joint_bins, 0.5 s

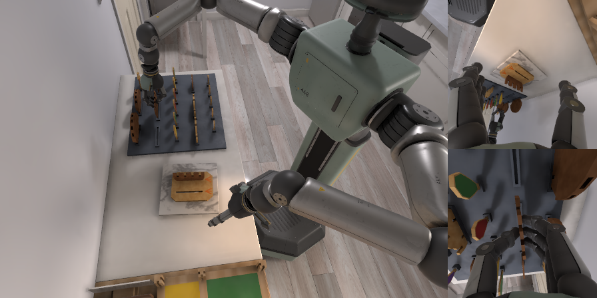R joints 113 73 -124 92 -74 3 132, 494 -527 108, 7 -3 -100, 91 -41 8, 1, tips 0 -12 145, 23 6 147, 0 6 147, -23 7 146. L joints 104 45 -105 117 -56 8 -2, 503 84 184, 10 -41 -91, 97 24 0, 126, tips 0 76 145, 23 -74 147, 0 -74 147, -23 -74 147. Torso joints 730. Base. Camera 725 344 954, -34 -48 -81, -84 53 4

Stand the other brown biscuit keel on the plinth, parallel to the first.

127 101 145 144 116 135 146 0 128 128 128 128 128 128 128 128 128 128 128 128 128 128 128 128 128 128 128 255 128 128 128 128 128 128 128 128 128 128 128 128 128 128 128 128
